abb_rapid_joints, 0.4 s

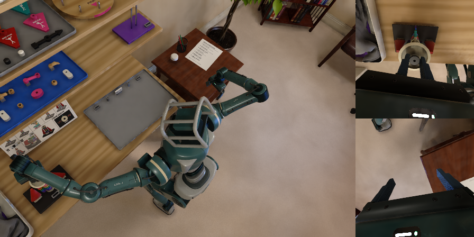R joints 43 137 -68 126 111 -61 90, 169 -518 74, 0 0 -100, 99 -17 0, 110. L joints 125 67 -107 49 -91 111 -31, 423 623 230, -1 0 -100, -17 -98 0, 26. Torso joints 224. Base. Camera -148 540 1553, 21 -43 -88, -74 -66 15
T_ROB_R: MoveAbsJ [43.4,136.9,-68.2,126.0,110.6,-61.3,90.2], vmax, fine, tool0;
T_ROB_R: g_MoveTo 110.0;
T_ROB_L: MoveAbsJ [124.8,66.9,-106.9,48.6,-90.7,110.7,-30.5], vmax, fine, tool0;
T_ROB_L: g_MoveTo 26.4;
Set_torso [224.1];
Set_base [0.0,0.0,0.0];

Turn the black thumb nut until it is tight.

T_ROB_R: MoveAbsJ [43.4,137.0,-67.9,126.0,110.8,-61.5,90.3], vmax, fine, tool0;
T_ROB_L: MoveAbsJ [126.1,66.6,-108.8,48.1,-90.0,110.2,-82.4], vmax, fine, tool0;
T_ROB_L: g_MoveTo 0.0;
Set_torso [222.7];
